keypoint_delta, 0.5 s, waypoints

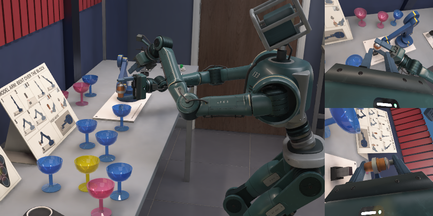R -172 662 2069, -87 -1 -50, 1 -100 -1, 73. L -106 557 2022, -58 66 49, 64 0 77, 33. Base. Camera 798, 1 34 94, 100 -2 0

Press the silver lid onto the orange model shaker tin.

R500500502501458498500541498 L500500500500500500500500500 B500500500
